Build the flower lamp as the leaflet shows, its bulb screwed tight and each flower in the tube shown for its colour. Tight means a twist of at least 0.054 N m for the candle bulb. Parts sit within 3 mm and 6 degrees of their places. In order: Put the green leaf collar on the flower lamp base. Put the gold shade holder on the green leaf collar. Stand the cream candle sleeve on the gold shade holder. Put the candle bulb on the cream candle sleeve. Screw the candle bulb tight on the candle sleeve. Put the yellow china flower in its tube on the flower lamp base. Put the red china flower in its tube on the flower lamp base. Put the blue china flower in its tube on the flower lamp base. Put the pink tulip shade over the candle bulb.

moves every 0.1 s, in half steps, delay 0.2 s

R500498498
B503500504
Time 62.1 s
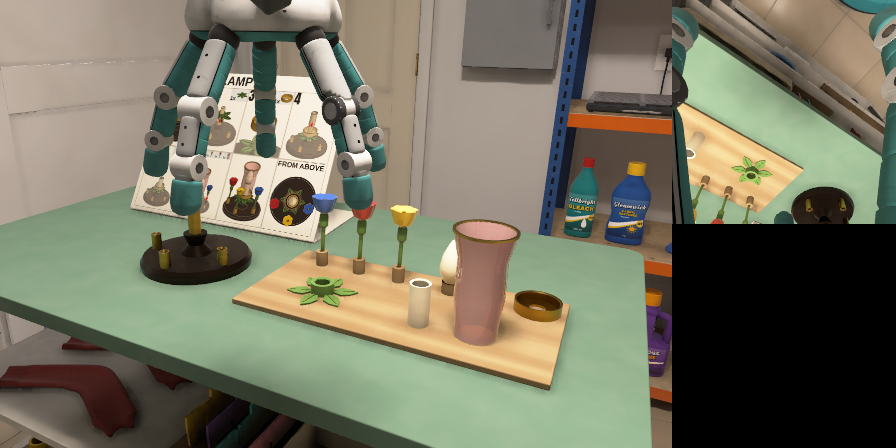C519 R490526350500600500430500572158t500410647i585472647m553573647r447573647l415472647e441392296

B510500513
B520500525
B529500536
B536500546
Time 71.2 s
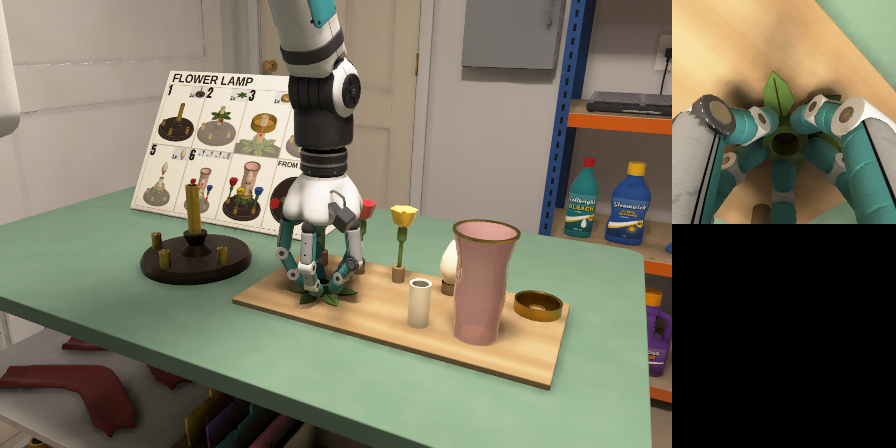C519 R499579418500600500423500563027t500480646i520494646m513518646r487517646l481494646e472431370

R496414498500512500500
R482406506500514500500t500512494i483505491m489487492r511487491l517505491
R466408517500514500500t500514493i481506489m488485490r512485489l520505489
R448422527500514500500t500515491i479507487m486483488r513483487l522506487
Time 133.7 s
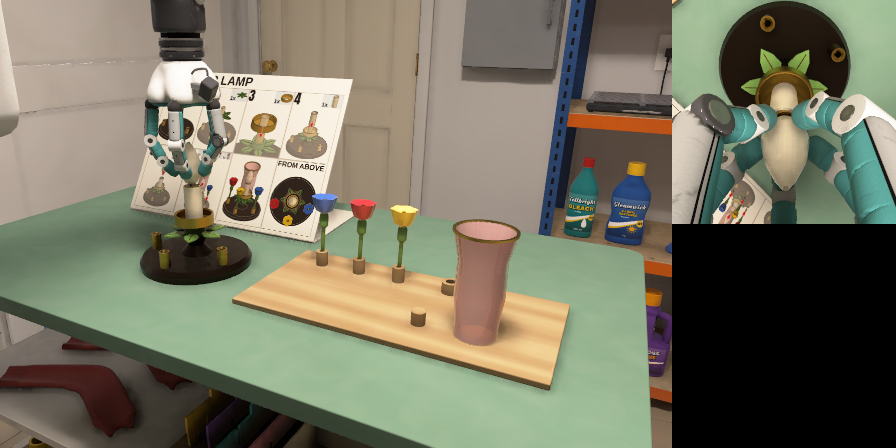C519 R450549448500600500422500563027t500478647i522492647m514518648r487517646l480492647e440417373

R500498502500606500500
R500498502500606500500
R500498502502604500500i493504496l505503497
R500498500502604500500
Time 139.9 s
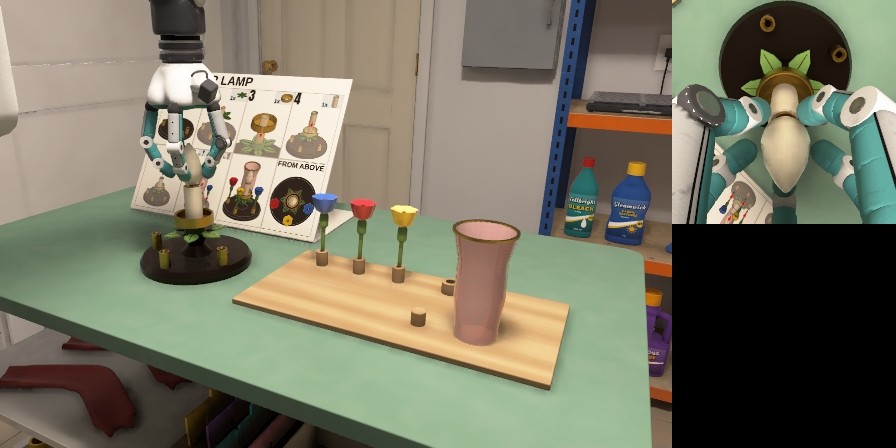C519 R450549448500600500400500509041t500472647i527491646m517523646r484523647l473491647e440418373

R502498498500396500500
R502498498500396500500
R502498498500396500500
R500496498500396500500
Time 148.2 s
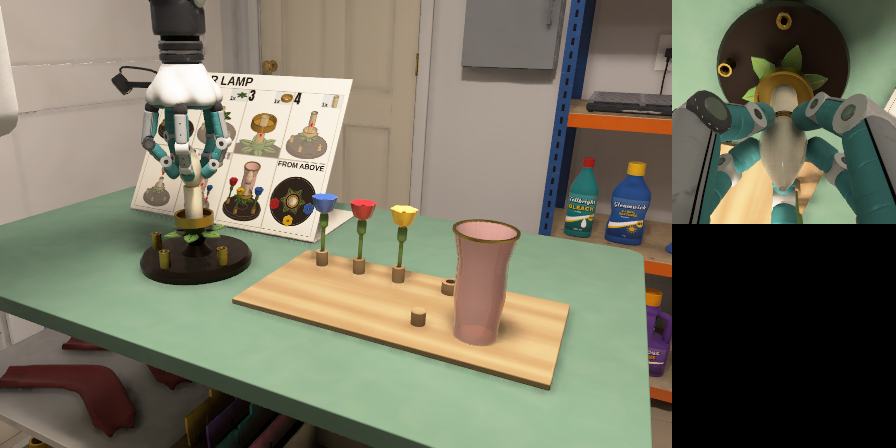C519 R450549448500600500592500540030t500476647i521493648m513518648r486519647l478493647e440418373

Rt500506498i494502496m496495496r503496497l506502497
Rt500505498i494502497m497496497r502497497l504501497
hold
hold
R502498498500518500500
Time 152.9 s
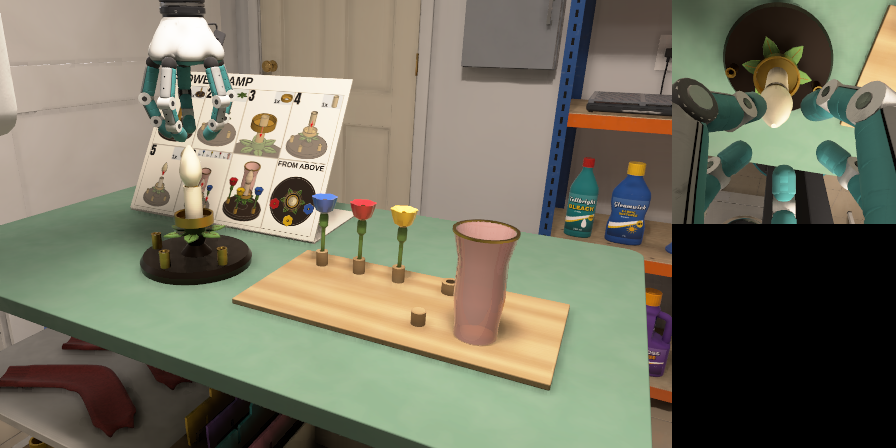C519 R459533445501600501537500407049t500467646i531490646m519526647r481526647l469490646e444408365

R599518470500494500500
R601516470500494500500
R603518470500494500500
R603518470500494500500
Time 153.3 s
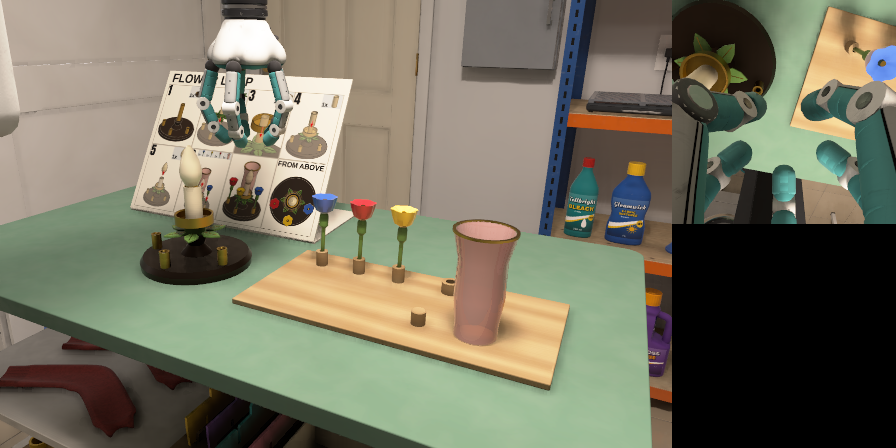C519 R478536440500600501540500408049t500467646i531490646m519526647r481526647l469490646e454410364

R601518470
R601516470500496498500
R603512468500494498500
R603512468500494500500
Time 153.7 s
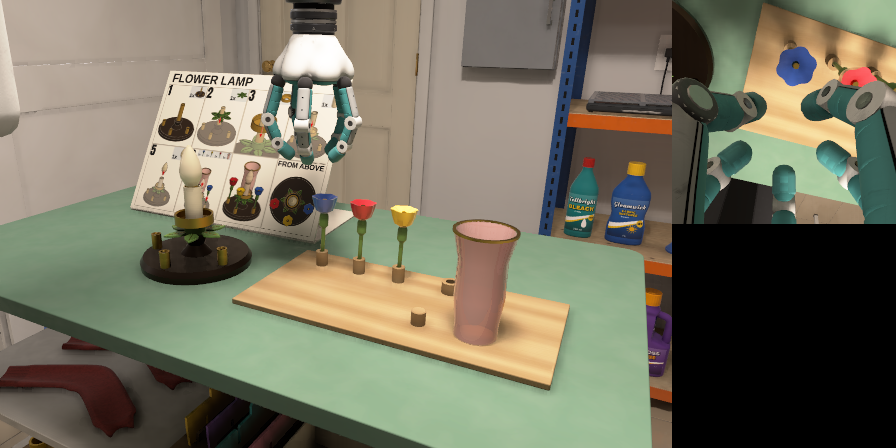C519 R504541433500600500544500410049t500467646i531490646m519526647r481526647l469490646e465415363

R596518472500496500500
R582528479500496498500
R552536487
R522538494
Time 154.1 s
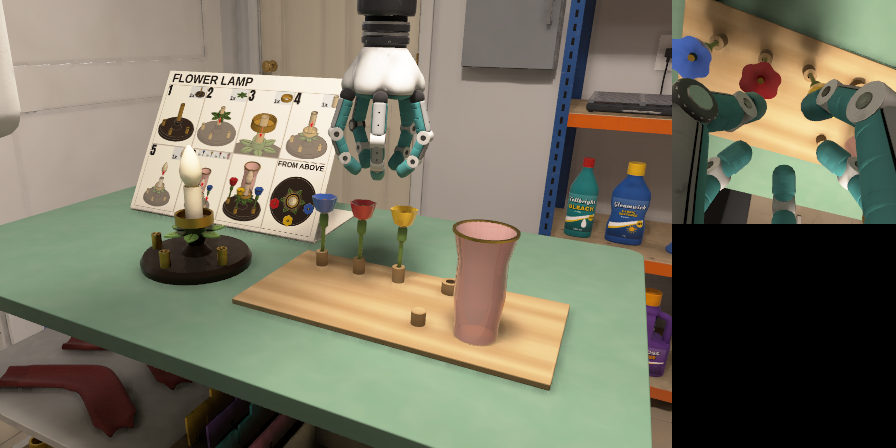C519 R524546428499600500547500412049t500467646i531490646m519526647r481526647l469490646e476422362

R504524496
hold
hold
hold
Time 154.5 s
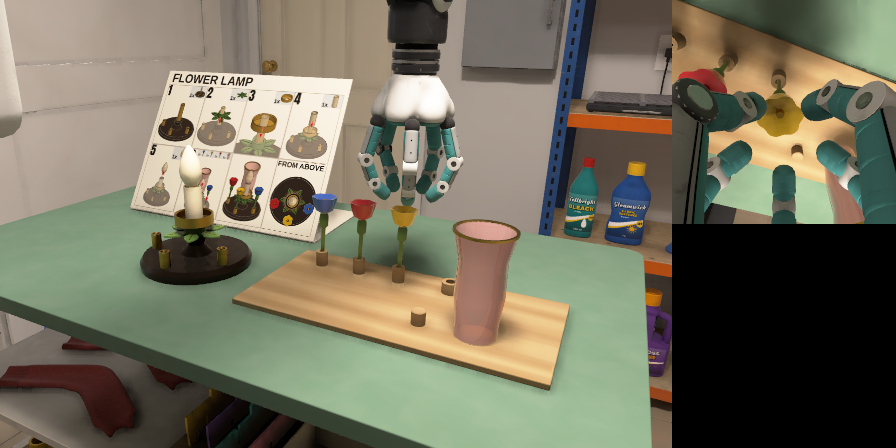C519 R527551427500600500548500412049t500467646i531490646m519526647r481526647l469490646e478426363

hold
hold
hold
R498498498
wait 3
R498518502
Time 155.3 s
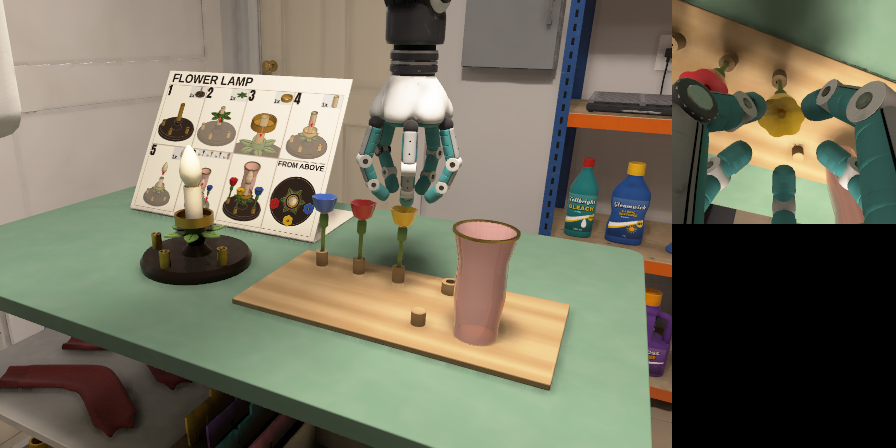C519 R527551427500600500547500412049t500467646i531490646m519526647r481526647l469490646e478426363

R498536504
R498542504
R500534502
R500518500502498500500
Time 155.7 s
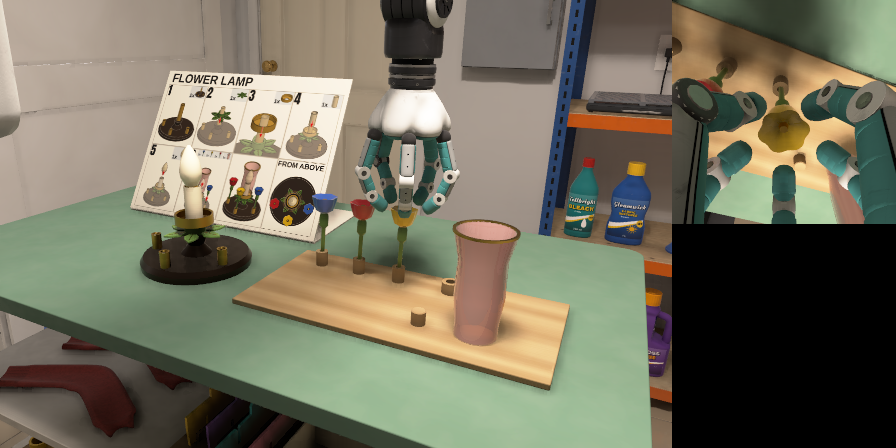C519 R527559428500600500548500412049t500467646i531490646m519526647r481526647l469490646e479430365

hold
hold
hold
hold
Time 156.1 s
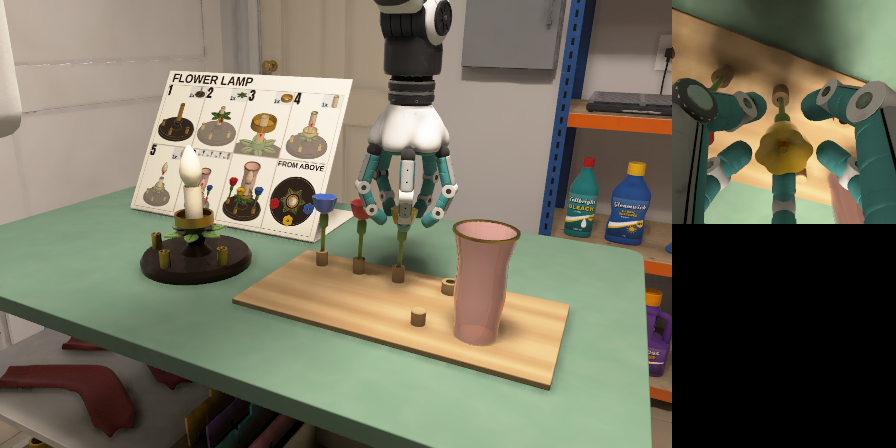C519 R527560428500600500548500412049t500467646i531490646m519526647r481526647l469490646e480432365

Rt500503500i497501500m498497500r502497500l503501500
Rt500505500i496501500m497496500r503496500l504501500
Rm497496500r503496500l504501500
Rt500505500i496502500m497496500r503496500l504501500
Rt500505500i496502500m497496500r503496500l504501500
Ri496502500m497496500r503496500l504502500
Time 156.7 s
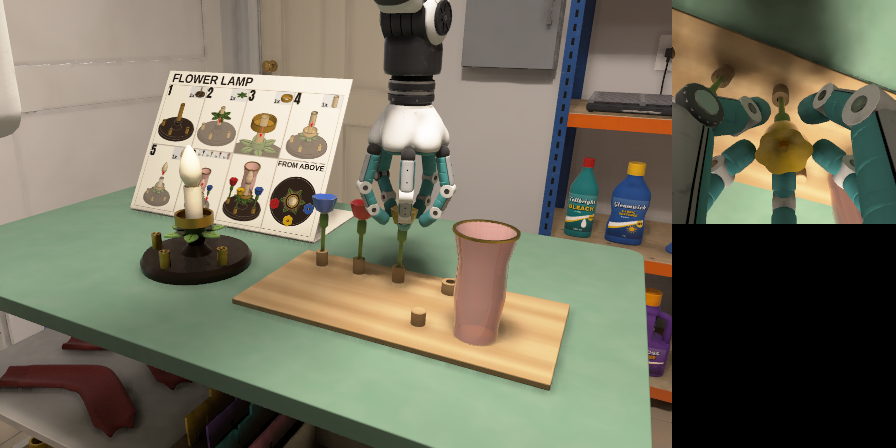C519 R527560428500600500548500412039t500473646i527491646m516522647r484522647l473491646e480432365

Rt500505500i496501500m497495500r503496500l504502500
Rt500505500i496501500m497495500r503496500l505502500
Rt500501500i496501500m496495500r503495500l505501500
Rt500499500i496501500m499499499r500499499l502500500
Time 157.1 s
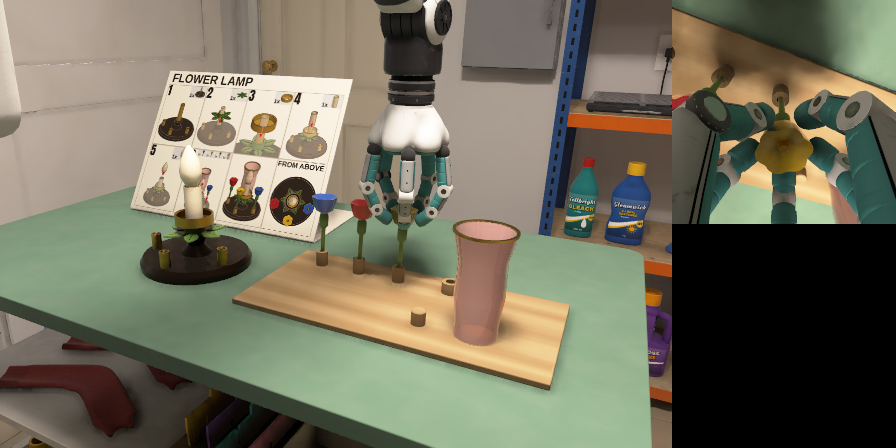C519 R527560428500600500548500412029t500477647i522493647m514518648r487518647l478493647e480432365

Rt500503499i499500499m497497498r502497498l502500499
Rt500508497i493502496m494492495r506493495l508503496
Rt500513494i488504493m490487492r510488492l514505492
Rt500514493i484505491m488484490r512485490l518506490
Ri485505492r511485491l517505491
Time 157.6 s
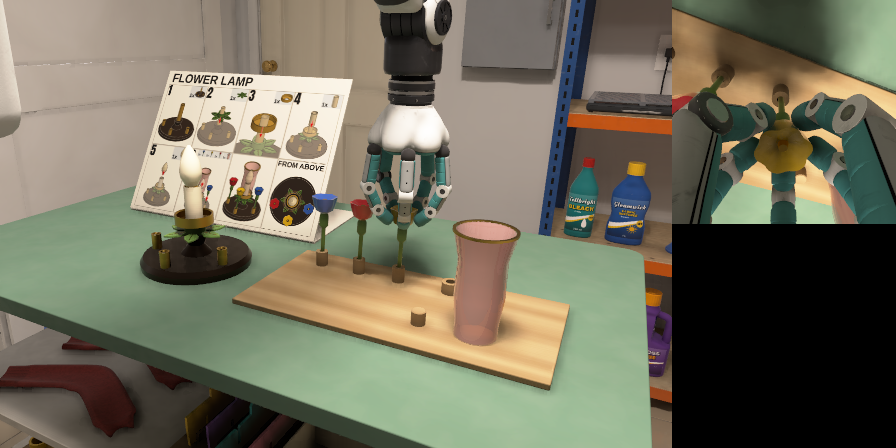C519 R527560428500600500548500412027t500478647i521493646m513517647r487517647l479493647e480432365

R500490498
R500474498i486505493
R500454498
R498436494500496500500
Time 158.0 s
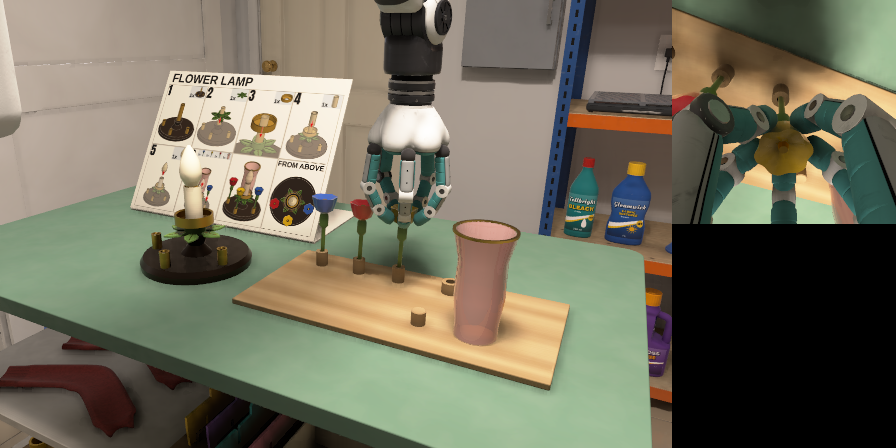C519 R527558428500600500548500412026t500479646i520493645m513516647r488517646l480494646e479430365

R476438484500488500500
R439458469500480500500
R413476460500474500500
R403486452500472500500
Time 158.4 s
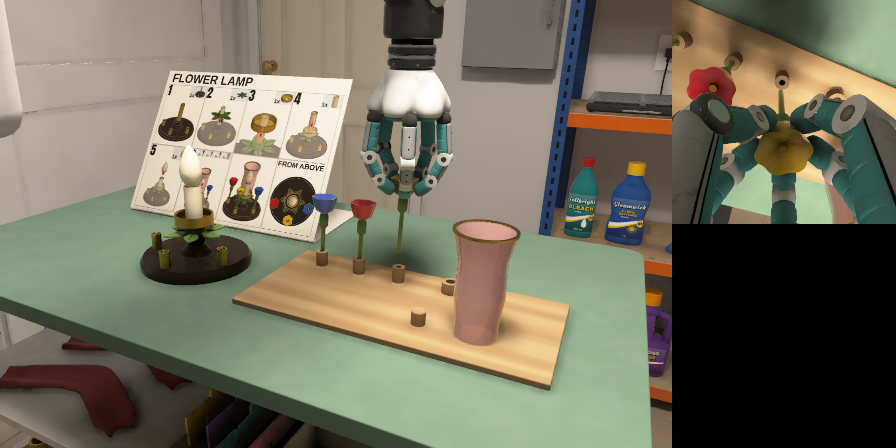C519 R523547426500600501554501416026t500479646i520493646m513516647r488517646l480494646e474419360

R401494454502472500500
R403498462502472500500
R401498472500472500500
R398498484500472500500
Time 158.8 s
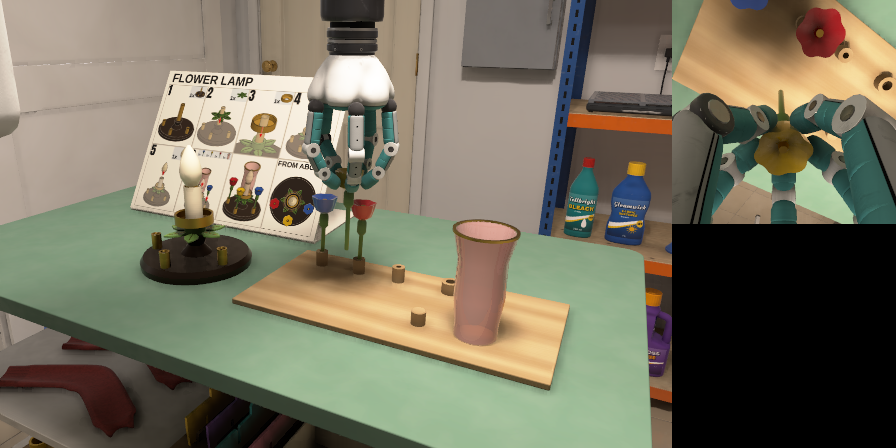C519 R502545417501600502570501429026t500479646i520493646m513516647r488516646l480494646e464407356

R394498496500472500500
R394496508502472500500
R396494522502472502500
R401496538500472502500
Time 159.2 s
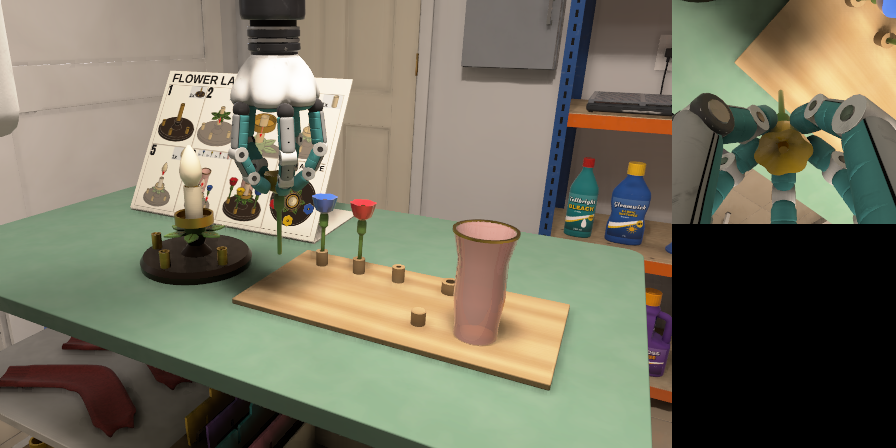C519 R477545415501600503585500448025t500479646i520493646m513516647r488516646l480494646e453401355

R405498548502472502500
R411496552502472502500
R417498547502474500500
R419508543502474500500
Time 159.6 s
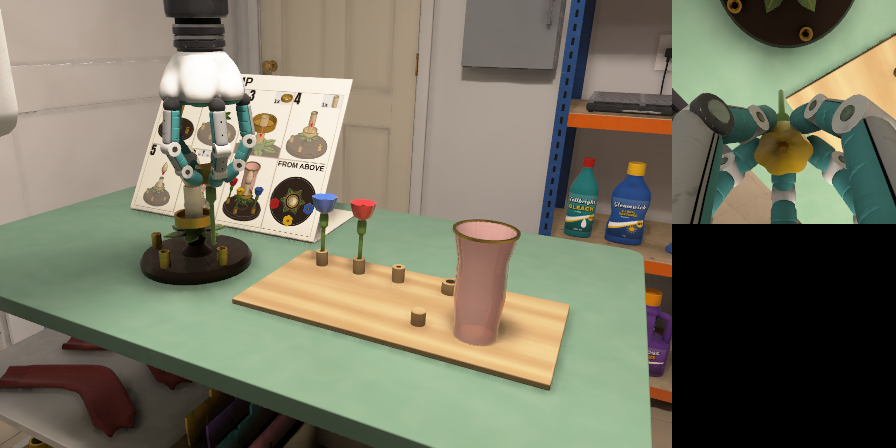C519 R458545424500600504593501464025t500479646i520493646m513516647r488516646l480494646e443403359

R437522531502480502500
R466532517502490502500
R490526504502496502500
R500510500
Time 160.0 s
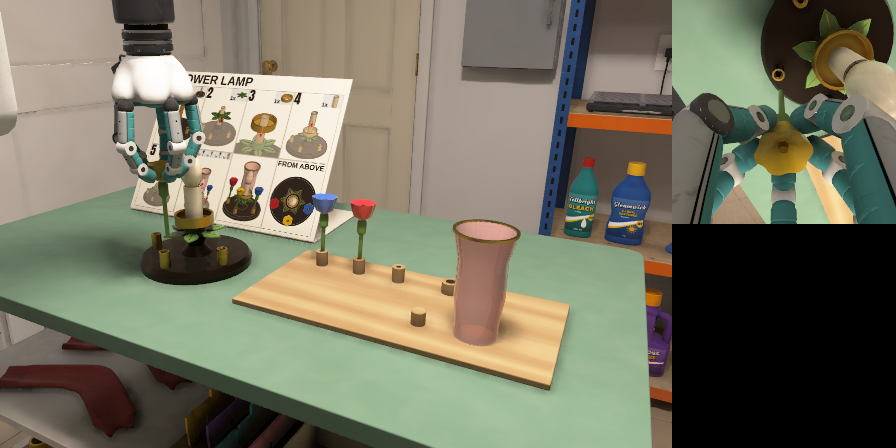C519 R442548432500600504598501480025t500479646i520493646m513516647r488516646l480494646e437407365

R502500498
R502498496500500500500
Rm488487491l516504492
hold
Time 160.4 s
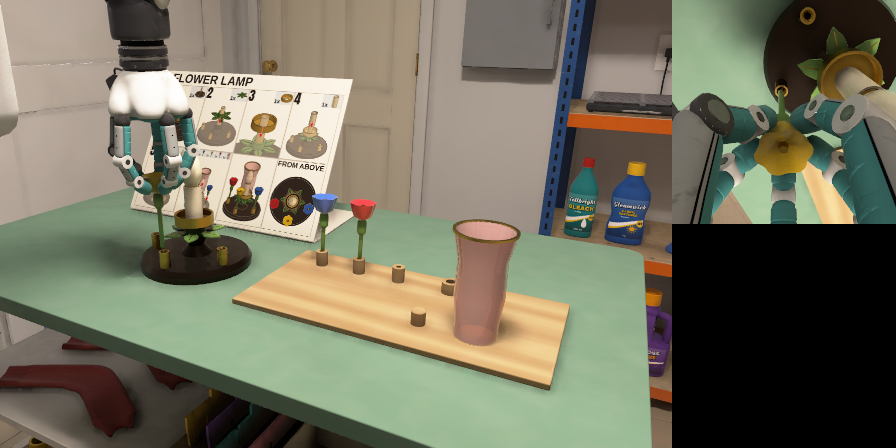C519 R442551433499600505598501482025t500479646i520493646m512516647r488516646l480494646e437408366

hold
hold
R502496498
hold
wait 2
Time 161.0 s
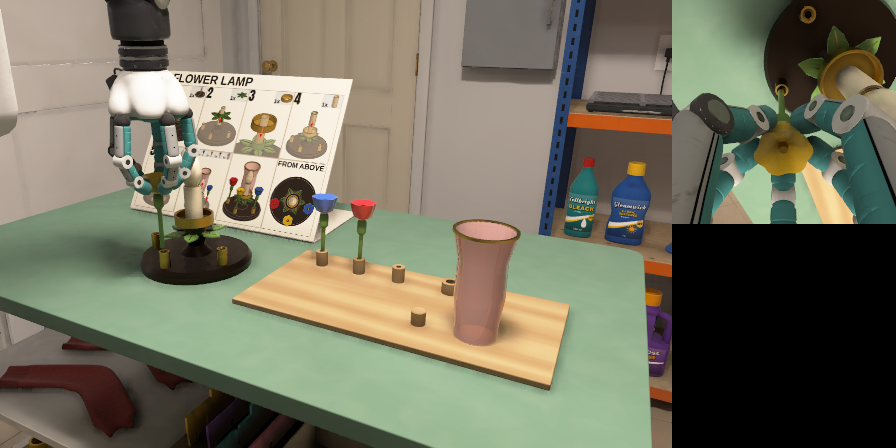C519 R442551433499600505598501481025t500479646i520493645m512516647r488516647l480493646e437408366

R502498496
R502500496
R502502498
R502504500
R502506498
R502508496
R500508496
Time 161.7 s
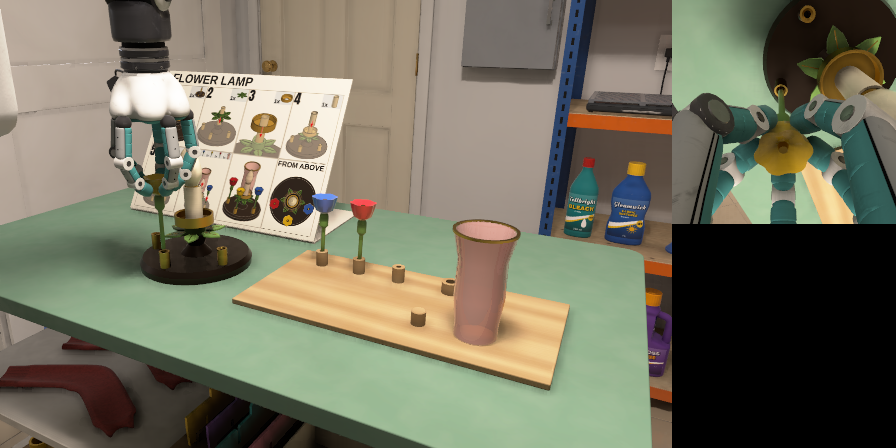C519 R442552433499600505598501481025t500479646i520493645m512516647r488516647l480493646e437409367

R500506498
R500506498
R500508496
R500508496
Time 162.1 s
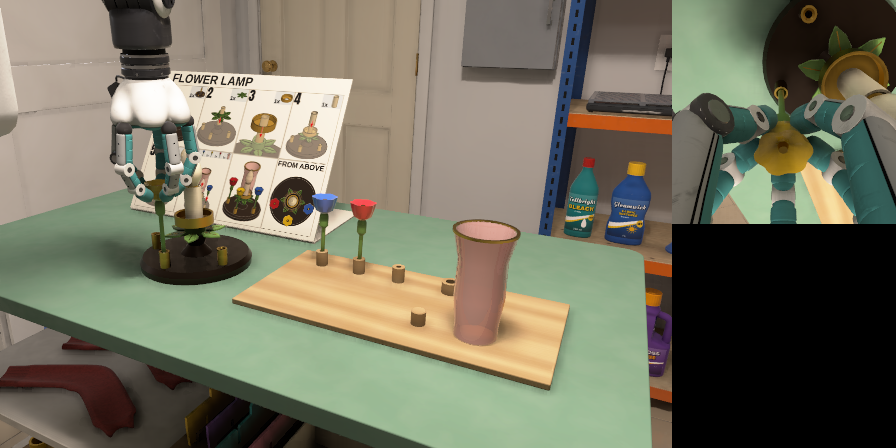C519 R442554433499600505598501481025t500479646i520493645m512516647r488516647l480493646e437410368

R500508496
R502508496
R502508496
R502508498i486504493r511487491
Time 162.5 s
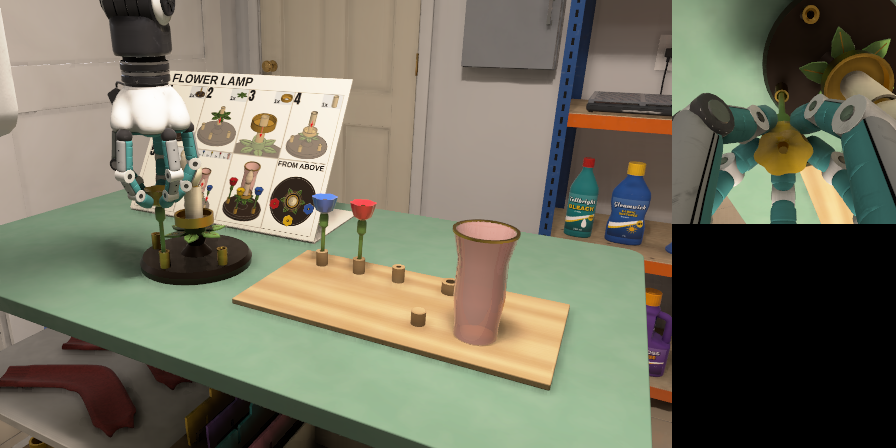C519 R442556433499600505598501481025t500479646i520493645m512516647r488516646l480493646e437412369

R500510498
R500506498
hold
R502498496
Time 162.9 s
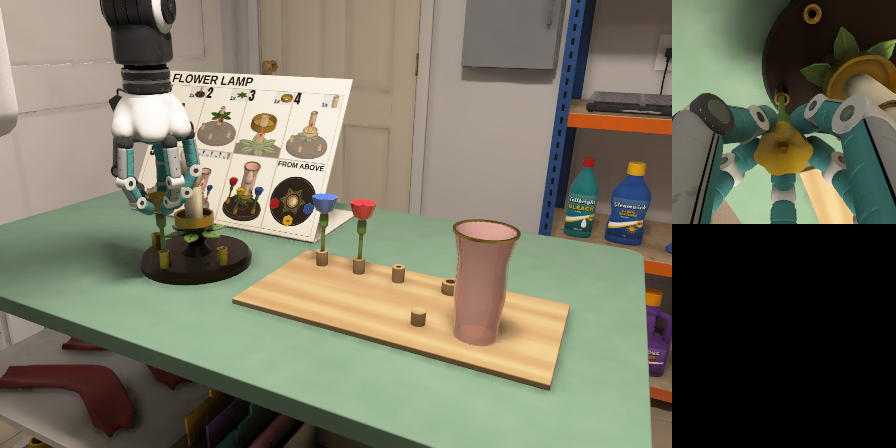C519 R442558433499600505598501481025t500479646i520493645m512516647r488516646l480494646e437413370

hold
hold
R500498498
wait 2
Rt500507497i493502497m494493496r506493496l509502496
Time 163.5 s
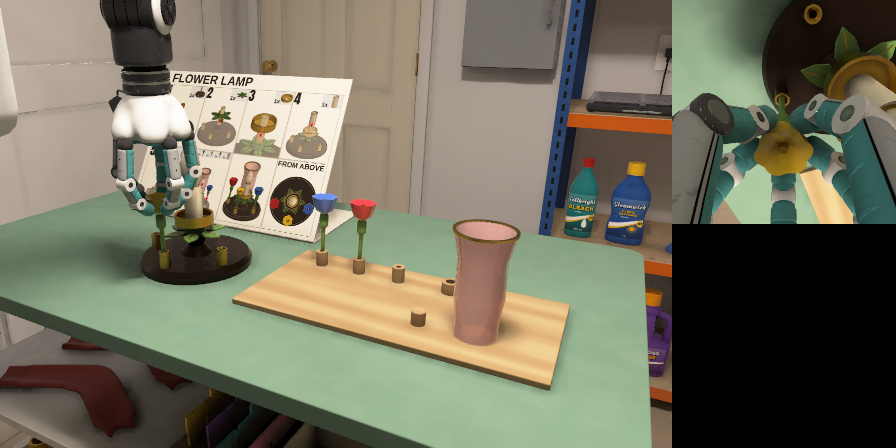C519 R442558433499600505598501481027t500478647i520493646m513517647r487517647l479493646e437413370

Rt500501500i499500500m500499500r500499500l501500500
Rt500499500i501500500m500501500r500501500l499500500
Rm500501500
Rt500499499i501500499m500501499r500500499l499500499
Rr499501499
Rt500495500i505498500m503504500r497504500l496498500
Rt500491500i509497501m506508500r494509500l492497500
Ri509497501l492497500
Ri506498501r497505500
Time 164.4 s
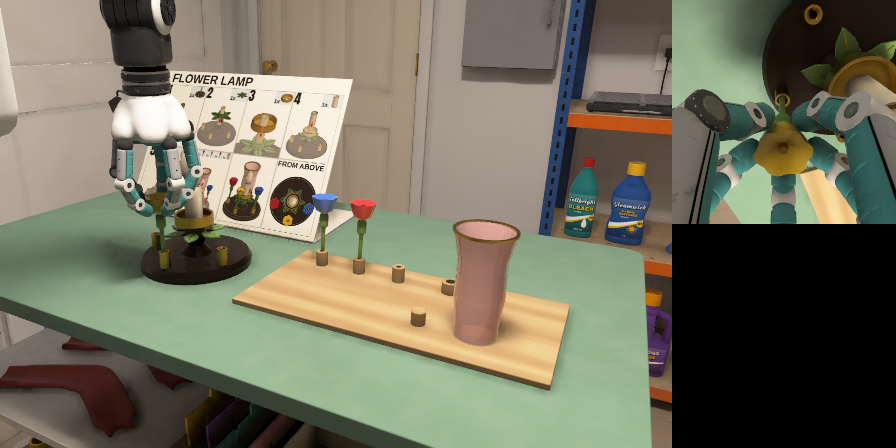C519 R442558433499600505598501481037t500473647i525492646m516521647r484521647l475492646e437413370

hold
hold
Rl500500501
hold
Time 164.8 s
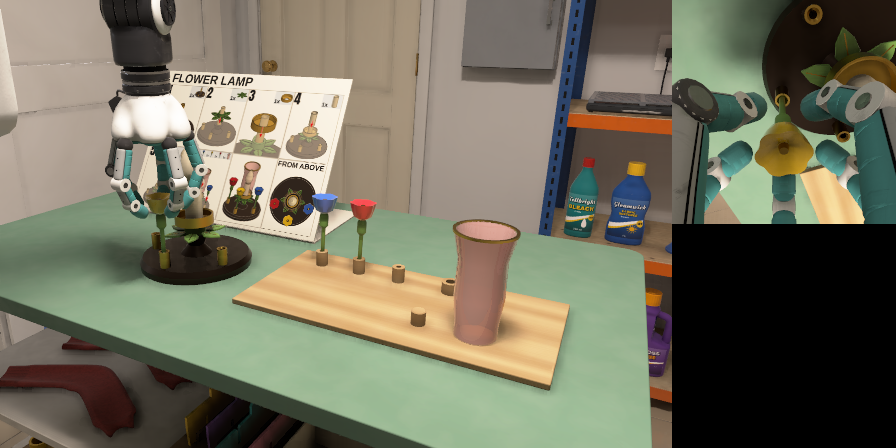C519 R442558433499600505598501481049t500468646i531490647m519526647r481526647l469490646e437413370

hold
R500476494
R502452492
R508428494500496500500
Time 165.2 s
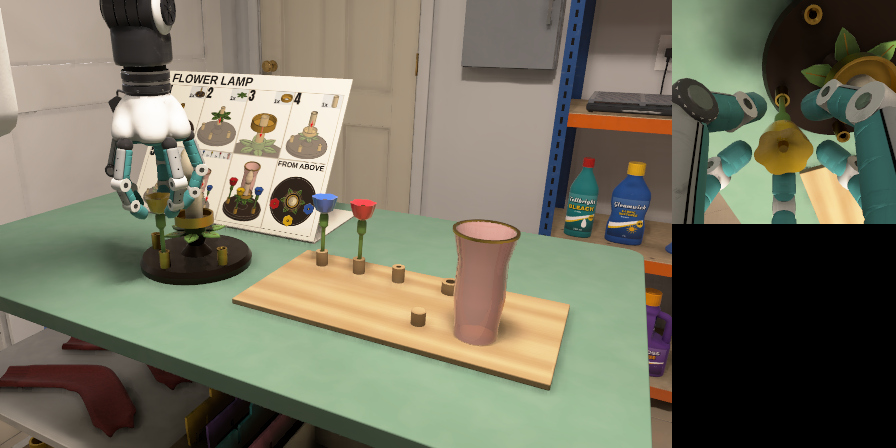C519 R442558433499600505598501481049t500468646i531490647m519526647r481526647l469490647e437412369

R520416496498492500500
R550418499498490500500
R580436501498488500500
R598470500498488500500
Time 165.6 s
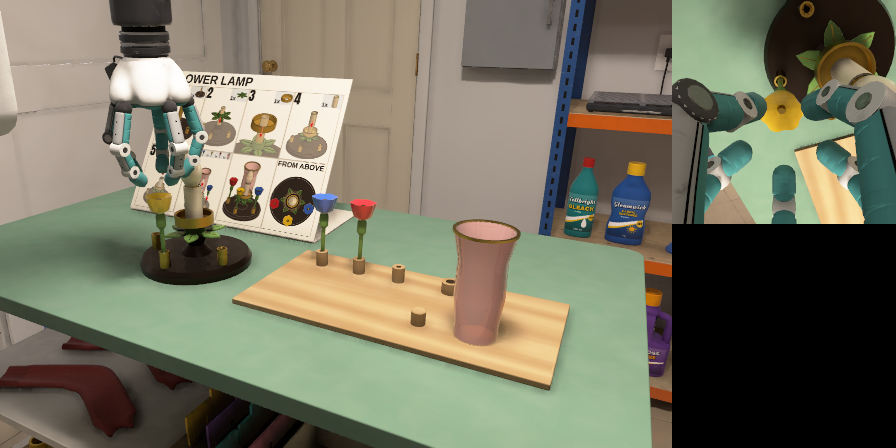C519 R445542432499600504599501486049t500468646i531490647m519526647r481526647l469490647e439403360

R604498502498488500500
R606514500498488498500
R608516498498488498500
R610516500498488498500
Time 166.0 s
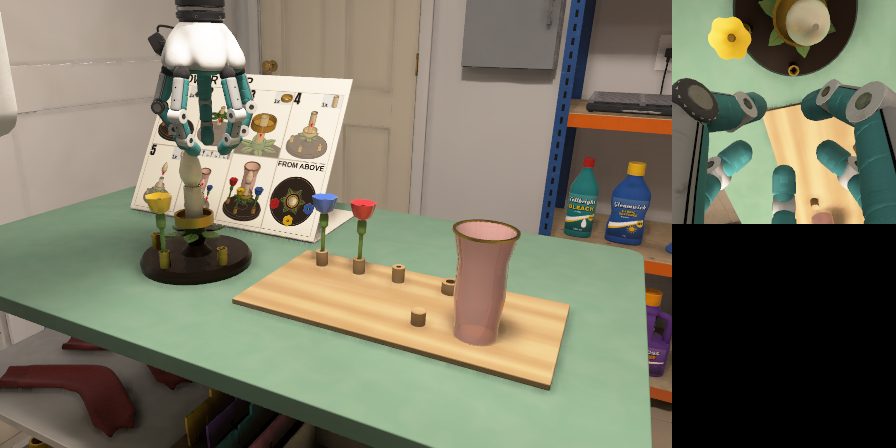C519 R466537433499600503600501495049t500468646i531490647m519526647r481526647l469490647e449405360

R612516504500488498500
R612518508500488498500
R610520510498490498500
R604522506498490498500
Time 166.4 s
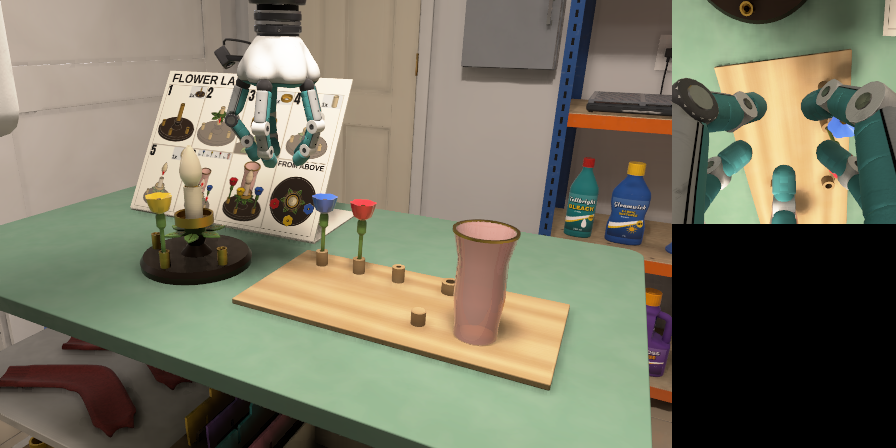C519 R490541434499600502600501504049t500468646i531490647m519526647r481526647l469490647e461412363

R592524500500490498500
R560532499500492498500
R526536500
R506524500500498500500
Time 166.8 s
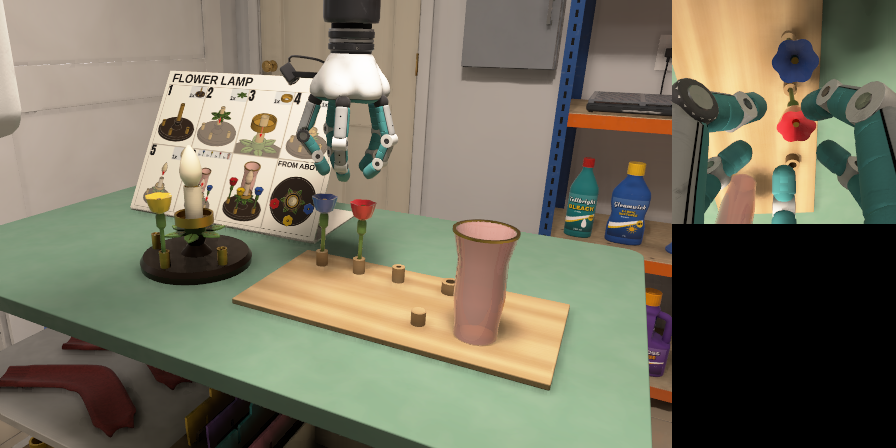C519 R512548435499600500599501512049t500468646i531490647m519526647r481526647l469490647e471423366

R500506498
hold
hold
hold
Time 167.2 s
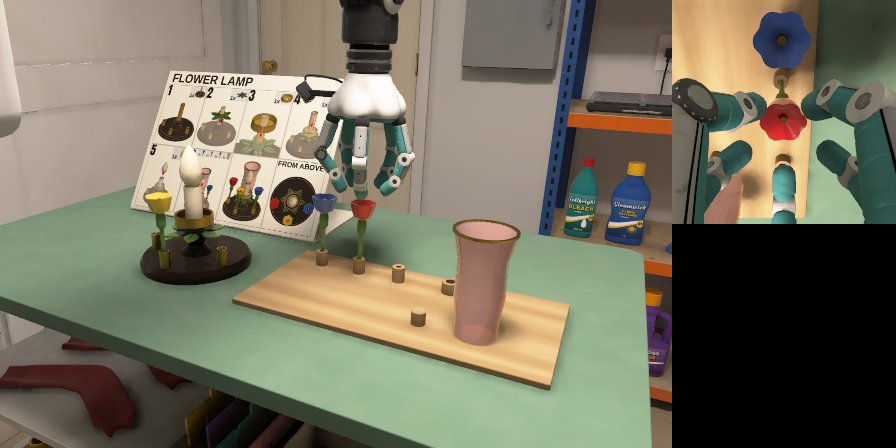C519 R513551435499600500599501513049t500468646i531490647m519526647r481526647l469490647e472425367

hold
hold
R498500498
hold
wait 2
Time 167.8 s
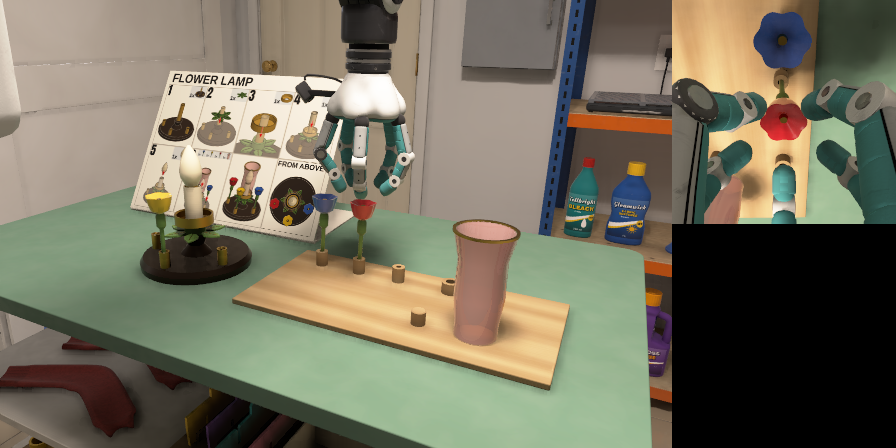C519 R513551436499600500599501513049t500468646i531490647m519526647r481526647l469490647e472425367

R500516498
R500536498
R500542498
R502532498
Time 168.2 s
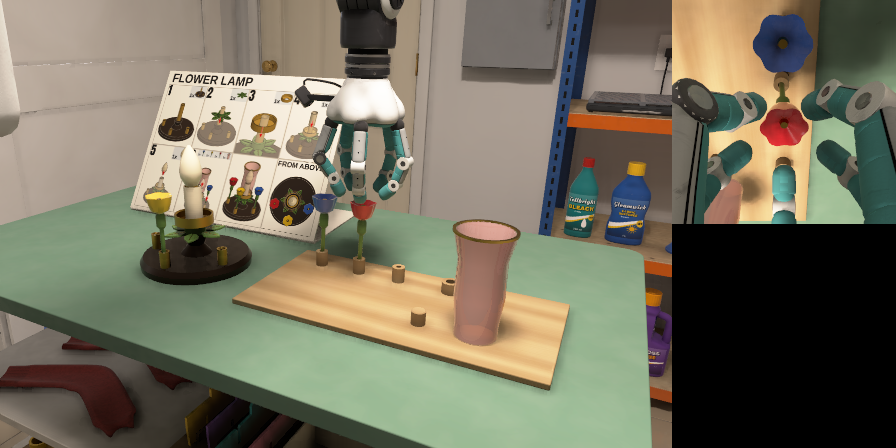C519 R513557436499600500599501513049t500468646i531490647m519526647r481526647l469490647e472428368

R500516496
R500504496
hold
hold
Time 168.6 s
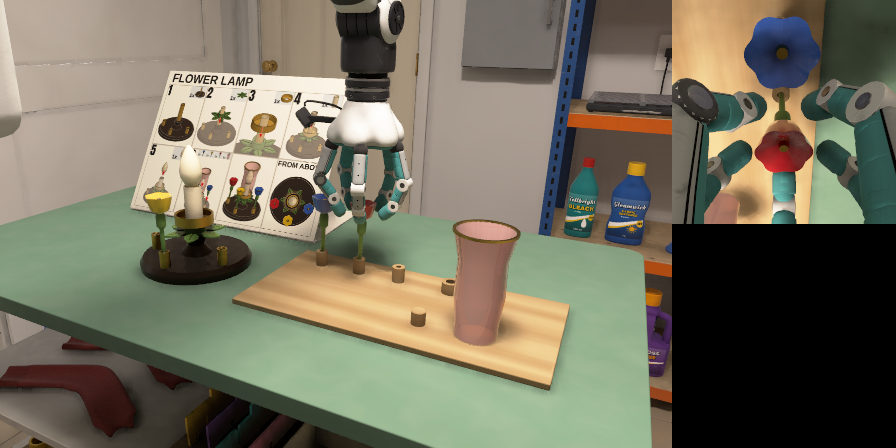C519 R513560435499600500599501513049t500468646i531490647m519526647r481526647l469490647e473431369

Rt500503500i497501500m497497500r502497500l504501500
Rt500505500i495502500m496496500r503496500l506502500
Rm496496500
Rt500505500i495502500m497495500r503496500l506502500
Rt500505500i495502500m497495500r503496500l506502500
